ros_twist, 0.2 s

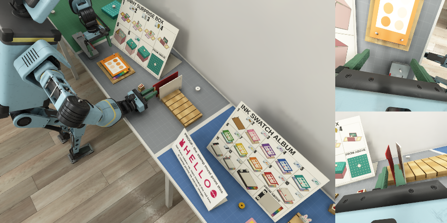R 453 -535 69, 100 -2 0, -2 -100 0, 18. L 392 -104 64, 0 -26 -97, -100 0 0, 110. Base. Camera 7 -1225 1168, 33 42 -84, 79 -61 0

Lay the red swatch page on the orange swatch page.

right_twist: {linear: {x: 0.076, y: -0.005, z: 0.000}, angular: {x: 0.00, y: 0.00, z: 0.00}}
right_gripper: {position: 0.018}
left_twist: {linear: {x: 0.000, y: 0.000, z: 0.000}, angular: {x: 0.00, y: 0.00, z: 0.00}}
left_gripper: {position: 0.110}
cmd_vel: {linear: {x: 0.000, y: 0.000}, angular: {z: 0.00}}
